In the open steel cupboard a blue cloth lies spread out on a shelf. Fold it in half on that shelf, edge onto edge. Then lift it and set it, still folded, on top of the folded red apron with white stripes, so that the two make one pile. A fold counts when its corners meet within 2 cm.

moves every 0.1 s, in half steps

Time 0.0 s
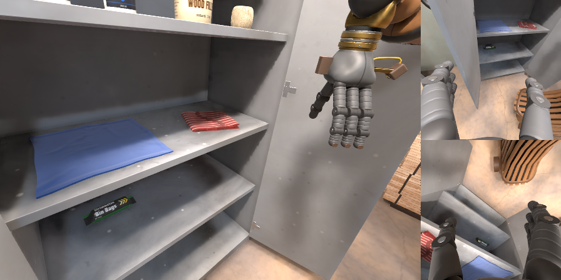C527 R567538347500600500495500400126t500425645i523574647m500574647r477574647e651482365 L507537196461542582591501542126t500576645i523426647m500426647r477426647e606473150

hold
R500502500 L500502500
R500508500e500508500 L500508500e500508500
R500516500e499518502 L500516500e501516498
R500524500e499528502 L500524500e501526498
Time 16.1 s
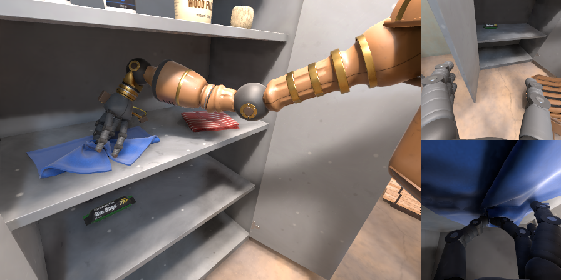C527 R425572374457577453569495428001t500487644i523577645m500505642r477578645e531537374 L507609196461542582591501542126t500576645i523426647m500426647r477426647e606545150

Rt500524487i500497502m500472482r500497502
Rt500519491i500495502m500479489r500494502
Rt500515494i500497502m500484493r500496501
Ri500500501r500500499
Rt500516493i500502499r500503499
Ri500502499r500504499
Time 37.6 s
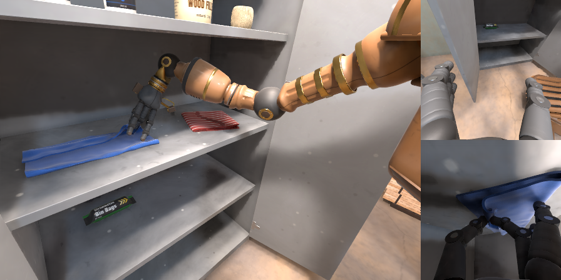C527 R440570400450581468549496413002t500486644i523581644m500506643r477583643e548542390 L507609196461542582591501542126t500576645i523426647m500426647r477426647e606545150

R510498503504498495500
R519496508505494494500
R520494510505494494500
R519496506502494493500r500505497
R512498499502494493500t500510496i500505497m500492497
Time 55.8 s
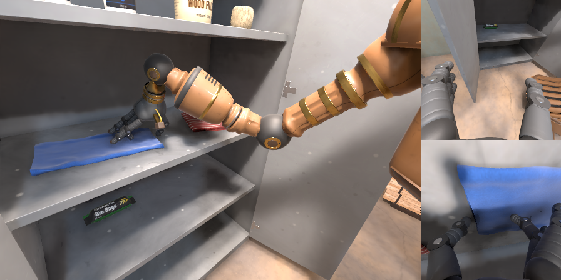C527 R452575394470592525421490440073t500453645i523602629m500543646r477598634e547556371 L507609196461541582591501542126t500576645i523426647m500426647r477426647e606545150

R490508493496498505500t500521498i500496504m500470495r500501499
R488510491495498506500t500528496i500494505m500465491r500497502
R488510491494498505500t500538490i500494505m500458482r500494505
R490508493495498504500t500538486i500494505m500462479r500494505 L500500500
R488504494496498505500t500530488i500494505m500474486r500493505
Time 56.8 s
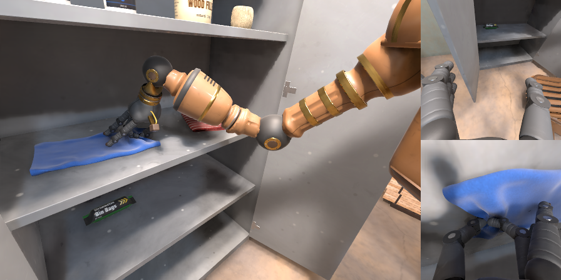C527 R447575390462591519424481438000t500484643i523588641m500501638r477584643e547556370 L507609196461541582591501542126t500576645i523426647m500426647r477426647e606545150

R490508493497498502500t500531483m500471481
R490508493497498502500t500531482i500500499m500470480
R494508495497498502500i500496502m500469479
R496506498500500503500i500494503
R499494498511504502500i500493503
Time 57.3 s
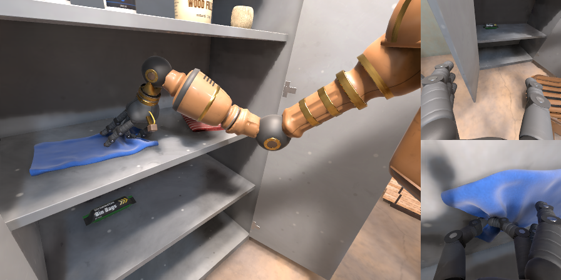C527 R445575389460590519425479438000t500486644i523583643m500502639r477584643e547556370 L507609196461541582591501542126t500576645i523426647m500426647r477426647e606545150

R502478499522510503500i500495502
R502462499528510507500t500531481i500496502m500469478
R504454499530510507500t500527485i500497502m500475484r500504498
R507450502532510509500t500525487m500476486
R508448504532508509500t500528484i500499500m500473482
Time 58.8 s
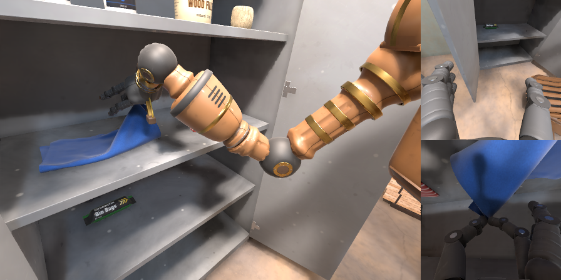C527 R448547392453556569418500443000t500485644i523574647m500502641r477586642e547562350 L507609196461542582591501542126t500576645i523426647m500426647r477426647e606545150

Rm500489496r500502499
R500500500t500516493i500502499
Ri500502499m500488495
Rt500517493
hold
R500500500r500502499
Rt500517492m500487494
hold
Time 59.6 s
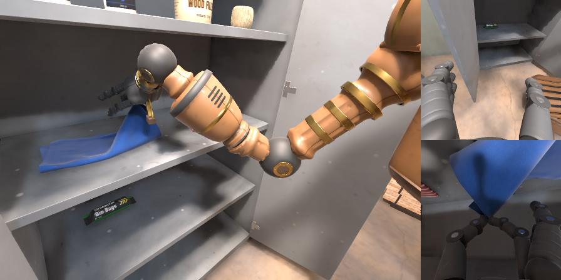C527 R448547392453556569418500443000t500486645i523577645m500502641r477588641e547562349 L507609196461542582591501542126t500576645i523426647m500426647r477426647e606545150

R501504502497498500500
R502522503486498495500
R506540505476498491500
R510546510471498492500
R513548510471498492500t500520490i500501500m500482491
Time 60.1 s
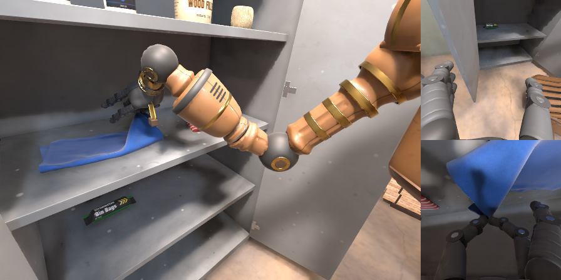C527 R449555393455567559418496442000t500486645i523577645m500502641r477588640e548562356 L507609196461542582591501542126t500576645i523426647m500426647r477426647e606545150

R514546509474498492500t500523487m500478487
R514542509475498494500t500522489i500499500m500480489
R514538509475498494500t500517492m500487494r500499500
R512534509476498495500t500518491i500499500m500485493
R512532509476498498500t500517492m500486494r500499501
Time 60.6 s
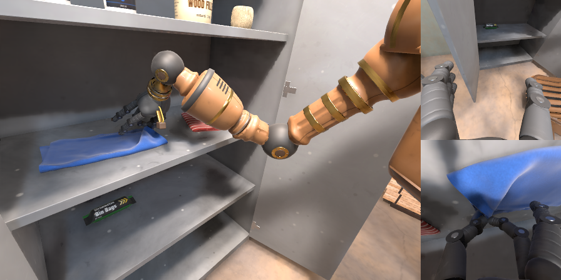C527 R453567395459582541419487443000t500486645i523576645m500502641r477587641e552560368 L507609196461542582591501542126t500576645i523426647m500426647r477426647e606545150

R512530509477498500500i500501500m500487494r500496502
R512526509479498498500
R510522507480498500500r500498501
R505514504r500498501
R501506502496498501500r500497501
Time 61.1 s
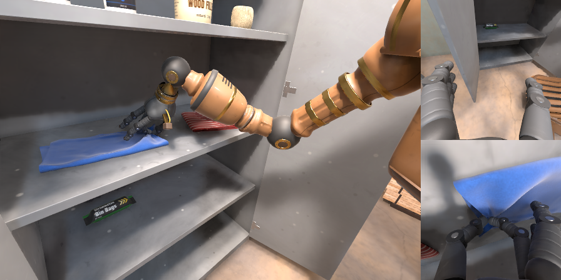C527 R456573396459587525420478445000t500486645i523577645m500502642r477584643e558558378 L507609196461542582591501542126t500576645i523426647m500426647r477426647e606545150

Rr500498501
R500498500r500498501
R503500500r500497501
R506500505r500498501
R510502507i500501500m500487494
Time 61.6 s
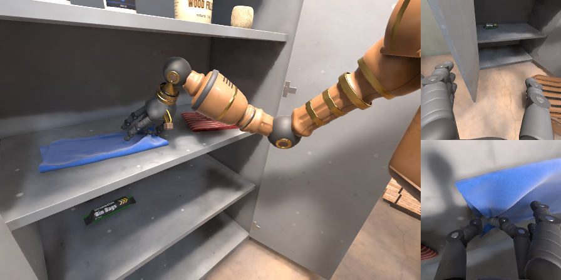C527 R456574397458587525420477444000t500486645i523577645m500502642r477579645e559558379 L507609196461542582591501542126t500576645i523426647m500426647r477426647e606545150

R509500506t500511495i500508496m500494498r500507496
R506498505t500502498i500517490m500506503r500517490
R502496503t500489500i500517489m500520505r500516490
R500488500502500499500t500495500i500513491m500514505r500513491
R496470498507496500500t500487500i500510492m500518502
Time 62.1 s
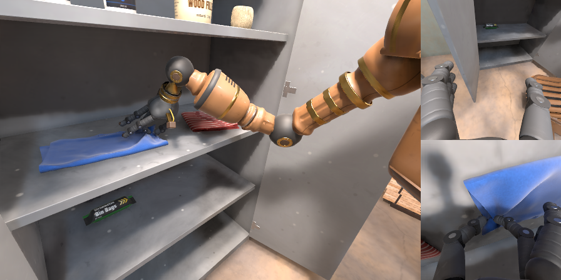C527 R458573398458587525420478444012t500483645i523593636m500513645r477595636e559558380 L507609196461542582591501542126t500576645i523426647m500426647r477426647e606545150

R490458497514492502500t500496500i500507495m500506501r500506495
R474462492514492502500t500490500m500510500
R456474485514492502500t500496500i500503498m500503500
R440488480513492500500t500491500m500509500r500504496
R430498477510492500500t500496500m500503500
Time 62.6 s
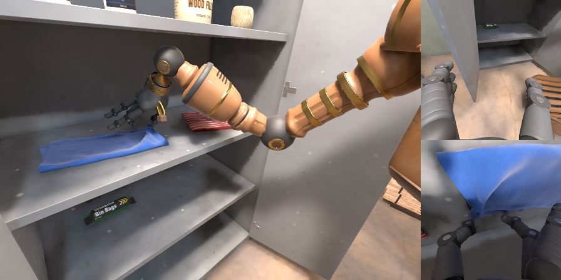C527 R448565395455584532425484436038t500472645i523603629m500527647r477599632e550557372 L507609196461542582591501542126t500576645i523426647m500426647r477426647e606545150

R426502475510490500500t500492500m500507500r500504496
R426502475511490502500t500496500m500503500r500504496
R425502477511492502500t500493500m500507500r500504496
R425502477511492502500t500496500m500504500
R426502475512490503500t500493500m500507500
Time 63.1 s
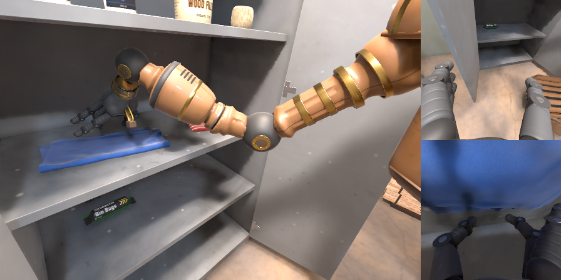C527 R428565389453580536430491429054t500464645i523603629m500535647r477598633e534550358 L507609196461542582591501542126t500576645i523426647m500426647r477426647e606545150

R426502475512490506500t500496500m500504500
R428500477513490508500t500493500m500506500r500504496
R434500479512492506500t500495500
R459502486 L500500500
R485500494502498503500
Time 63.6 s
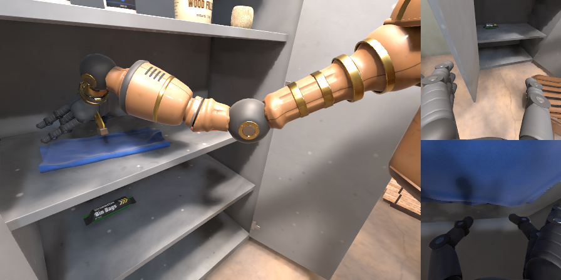C527 R410566383447575540436496423067t500457645i523603629m500542647r477598633e524540350 L507609196461542582591501542126t500576645i523426647m500426647r477426647e606545149

Rr500504496
hold
hold
R502502503t500499500m500501500
R496512508496500495500t500497500m500503500r500504496
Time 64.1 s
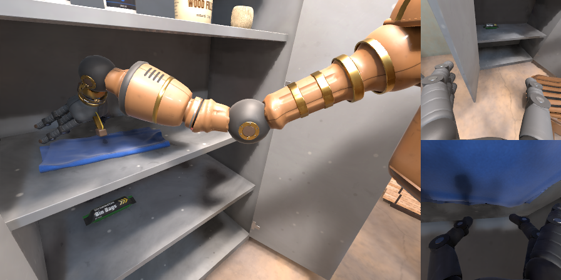C527 R410566383446574540436496423068t500456645i523603629m500542647r477598634e525541350 L507609196461542582591501542126t500576645i523426647m500426647r477426647e606545150

R490524510494500492500t500496500m500504500
R487528510492500493500t500495500m500504500
R489530508492500493500m500504500
R490522507495500494500
R496518505496500495500r500504497
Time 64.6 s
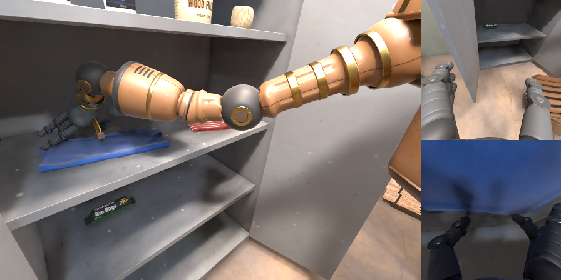C527 R407573385452580536436496423078t500451645i523603629m500547647r477597634e520533352 L507609196461542582591501542126t500576645i523426647m500426647r477426647e606545150

R500514503496500495500
R500512500496500495500t500496500m500503500
R499508498498498497500m500503500r500504496
R498504494499494498500t500495500m500505500
R498506494500494500500t500493499m500507499r500504497
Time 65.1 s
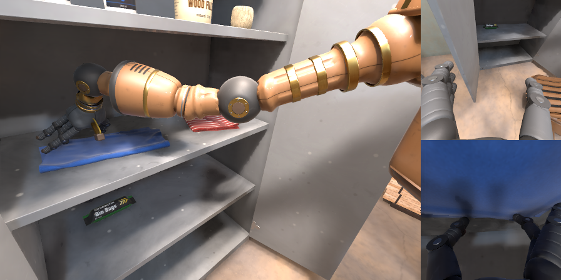C527 R407575385454582534437496423082t500449645i523603629m500549647r477600632e519530352 L507609196461541582591501542126t500576645i523426647m500426647r477426647e606545150

R498506494500496500500m500507499r500503498
R498504494500496500500t500490499m500511499r500503497
R497504492500494500500t500493500m500508500
R498504491t500488499m500512499r500502498
R500504493500496500500t500492499m500507499
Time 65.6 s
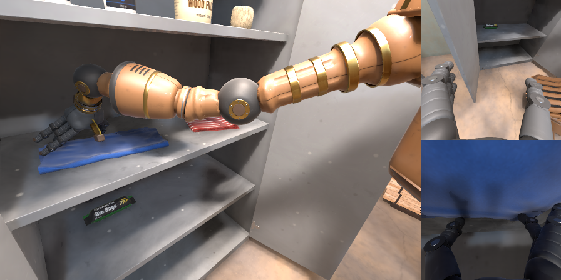C527 R406575383452582532441497420101t500440645i523603629m500559647r477600631e519531352 L507609196461541582591501542126t500576645i523426647m500426647r477426647e606545150

R498504494499496498500t500487498m500511498
R497504492499496498500t500490499m500507499
R497504492500496500500t500488498m500511499
R500500493500494500500t500493499
R502482496499482498500
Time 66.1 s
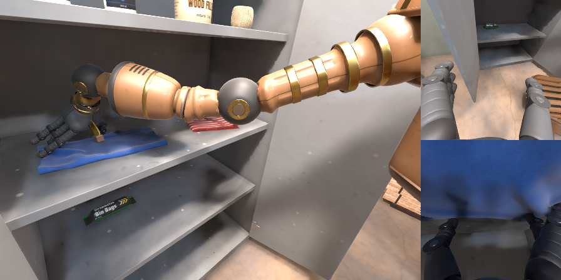C527 R405575381451582530444497417126t500427643i523603629m500572645r477601630e519531351 L507609196461542582591501542126t500576645i523426647m500426647r477426647e606545150

R504464499499470498500t500503502m500497501r500501499
R515458504499464498500t500515504i500499501m500484505
R530466507499462498500t500526505i500496504m500467506r500497502
R544476512499462498500t500503501i500499500m500497500r500502498
R556484518499464498500t500502499i500501499m500501497
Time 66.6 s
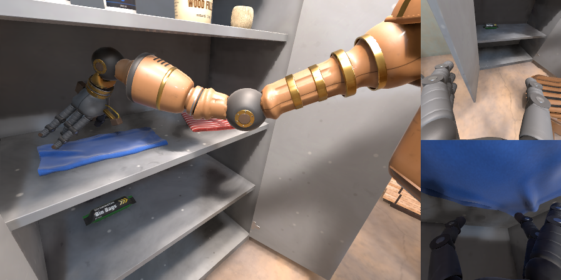C527 R411567382446583513473497404092t500442647i523600631m500552650r477597634e525538359 L507609196461541582591501542126t500576645i523426647m500426647r477426647e606545150

R566488521498464501500t500498499i500502498m500507498
R570490520498462501500t500507501i500497502m500484501r500502499
R573492520500462503500t500502499i500501500m500497499r500503497
R571492521500462503500t500507498m500494498
R571494521500462503500t500509498m500495498
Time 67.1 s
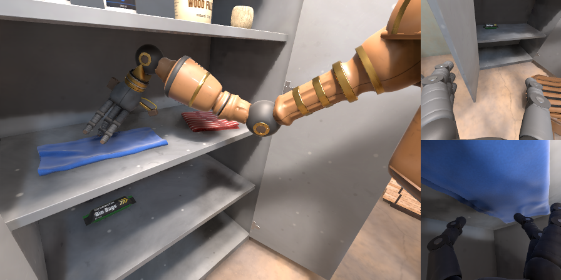C527 R428564386443582495505497400091t500443646i523601630m500551648r477600631e542548376 L507609196461542582591501542126t500576645i523426647m500426647r477426647e606545150

R570492520500464503500m500491499
R570492520498464504500t500508500m500496500
R567492519498462504500t500508500m500493500
R564496519500462503500t500508500m500495500
R560498517501462502500t500507500m500492500
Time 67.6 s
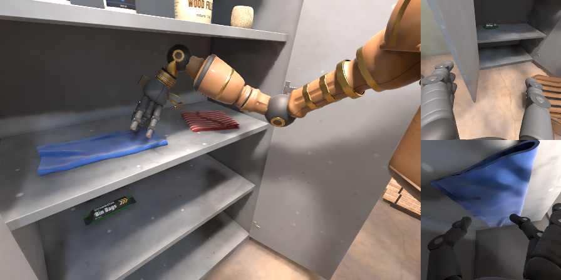C527 R448562391446580474542499409069t500455645i523602629m500542647r477602629e559547394 L507609196461541582591501542126t500576645i523426647m500426647r477426647e606545150

R555500516501462502500t500507500m500495500
R547502512500466500500t500509500m500495500
R528502507500480500500t500504500m500495500
R510502503t500505500m500495500
Rt500506499i500499501m500490498r500499501
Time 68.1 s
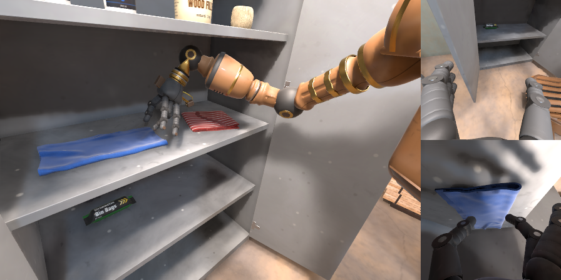C527 R458563394452580463562500422054t500463645i523602629m500535647r477602629e567543402 L507609196461542582591501542126t500576645i523426647m500426647r477426647e606545150

Rt500516497i500495504m500477494r500495504
R500500500499504498500t500501500i500501500m500501500r500501500
R494502499501530494500
R488506497500554490500t500495501m500511503
R488504494500554493500t500495500m500507501
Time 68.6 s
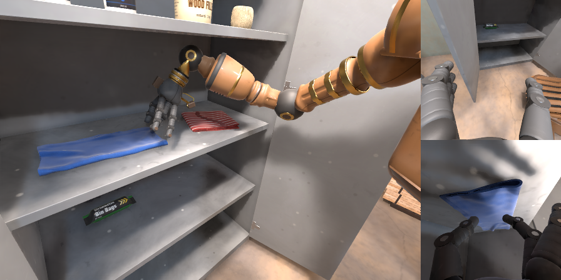C527 R457564394449582473544498410045t500468645i523602629m500530646r477603629e567545400 L507609196461542582591501542126t500576645i523426647m500426647r477426647e606545150

R492504496501544494500t500496500m500504500
R493504498499538496500t500496500m500504500
R490504497499538496500t500496500m500504500
R486506495498550494500
R484506495498564491500t500496500m500504500
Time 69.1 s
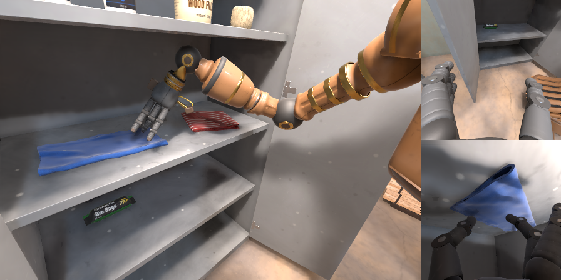C527 R454565393446584492509496401055t500463645i523603629m500536647r477603629e564550393 L507609196461542582591501542126t500576645i523426647m500426647r477426647e606545150

R484508495498572491500
R484506495500570493500t500497500
R486506495501558494500
R488504497501544494500t500498500m500502500
R489504498499538496500
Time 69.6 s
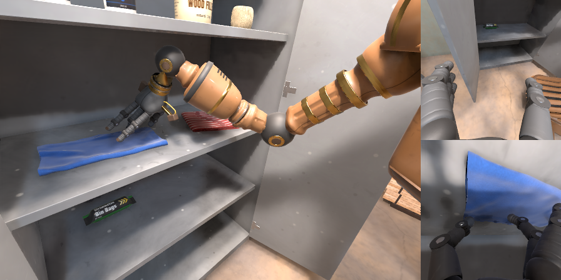C527 R450567393456587520452495413062t500460645i523603629m500539646r477603629e551556375 L507609196461542582591501542126t500576645i523426647m500426647r477426647e606545150

R489504498497538492500t500497500m500503500
R487504500491546484500t500498500m500502500
R484506499486552478500
R489516498490536483500
R496526498
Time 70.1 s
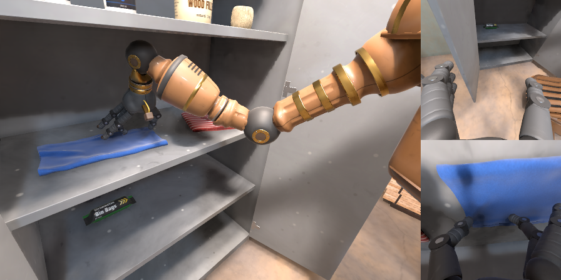C527 R447569393478594527420499440066t500457645i523603629m500541646r477603629e537549366 L507609196461542582591501542126t500576645i523426647m500426647r477426647e606545150

R503528500
R506520501
R503514500 L502498499
R499514498
R498510501
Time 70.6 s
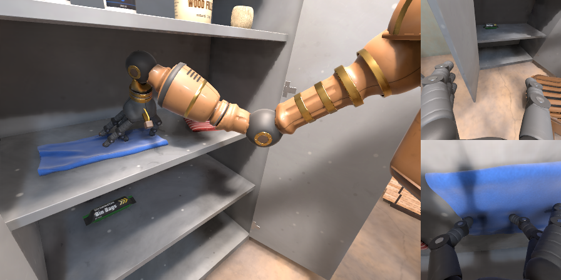C527 R447575392479594527419499442066t500457645i523603629m500541646r477603629e539551365 L507609195461541582591501542126t500576645i523426647m500426647r477426647e606545150

hold
R500508503 L500498503
hold
Rt500504501m500496501
R496506498t500508500i500499501m500489499r500499501 L502500499
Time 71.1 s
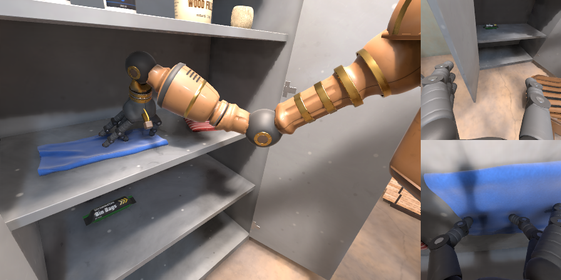C527 R447575392479594528419499442066t500457645i523603629m500541646r477603629e538551365 L507609196461541582591501542126t500576645i523426647m500426647r477426647e606546150

R491506494t500522496i500494505m500468492r500495504
R490506493t500535490m500451480r500494505
R490506493t500538486i500494505m500453476r500494505
R491504494t500530489i500494505m500470486r500494505
R492500493500498503500t500519494i500494505m500485496r500494505
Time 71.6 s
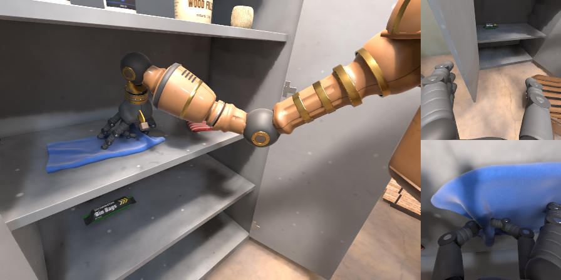C527 R445576391480594527419500441004t500482640i523596635m500504636r477596635e536550363 L507609196461542582591501542126t500576645i523426647m500426647r477426647e606545150

R492500493t500514497i500493505m500489499r500493505
R490502493498500501500t500516495i500494504m500486496r500493504
R490504493t500523490m500478489r500496503
R491504494t500528487i500495503m500474485r500495503
R492506493t500531484i500495503m500470480r500495503
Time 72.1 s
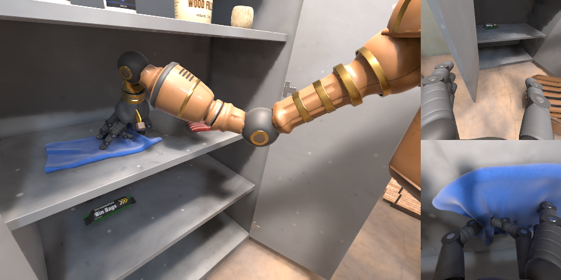C527 R443575389478594527419498441004t500482643i523589639m500504640r477589640e535549362 L507609196461542582591501542126t500576645i523426647m500426647r477426647e606545150

R491506494t500531483i500495503m500469479r500498501 L498500501
R488506491498498501500t500531482i500495503m500468477r500498501 L498500501
R488506491r500498501 L500500500
R492506493
R498504497503500500500r500498501
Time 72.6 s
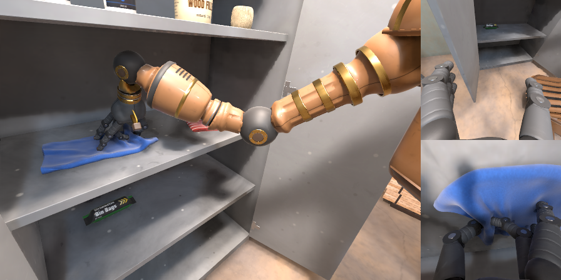C527 R440575388477594526420497441003t500484644i523585642m500505640r477583643e534548361 L507609196461541582591501542126t500576645i523426647m500426647r477426647e606545150

R503494500509502506500
R504480502517502512500r500498501
R507466502519502516500
R507458502520500517500 L500498500
R506454501520500517500m500467478
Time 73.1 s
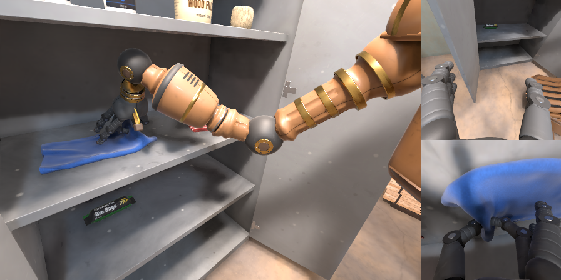C527 R441568388467586538419495441003t500484644i523583643m500505640r477581644e538553358 L507609196461542582591501542126t500576645i523426647m500426647r477426647e606545150

R506456501520502517500r500499500
R504470502513502510500
Rm500467477r500499500
Rr500498501
R500500500502500499500r500497501
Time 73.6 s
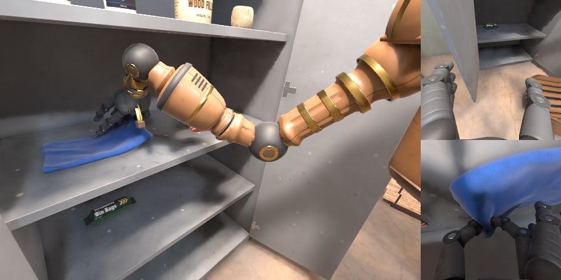C527 R442562388461580546419495441003t500484644i523583643m500505640r477580644e540556356 L507609196461542582591501542126t500576645i523426647m500426647r477426647e606545150

Rr500498501
hold
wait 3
R500500500
hold
hold
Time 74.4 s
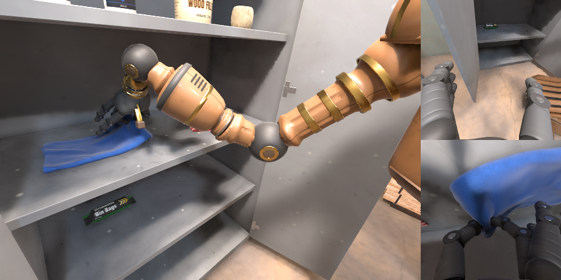C527 R442562388461579547419495441003t500484644i523583643m500505640r477578645e540556356 L507609196461542582591501542126t500576645i523426647m500426647r477426647e606545150

hold
hold
hold
hold
hold
hold
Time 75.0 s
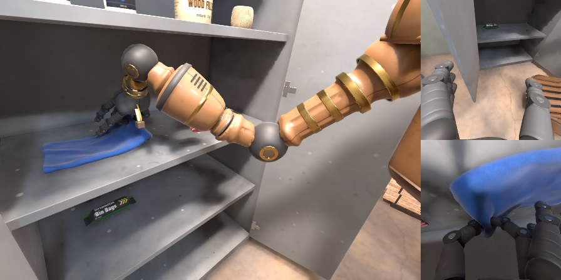C527 R442562388461579547419495441003t500484644i523583643m500505640r477578645e540556356 L507609196461542582591501542126t500576645i523426647m500426647r477426647e606545150

hold
hold
hold
hold
hold
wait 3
